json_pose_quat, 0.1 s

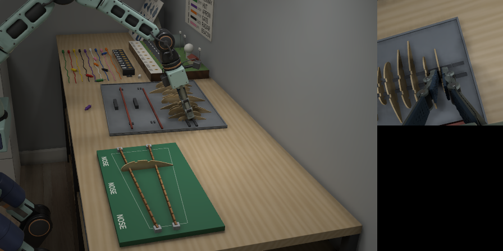R 704 1 889, 34 -2 -94, -5 -100 0, 11. Base. Camera 250 -1455 1537, 27 87 -42, 96 -28 3
{"arm": {"position": [0.704, 0.001, 0.889], "rotation": [0.006, 0.985, -0.027, 0.171], "gripper": 0.011}, "base": [0.000, 0.000, 0.000]}

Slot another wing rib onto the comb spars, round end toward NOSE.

{"arm": {"gripper": 0.000}}
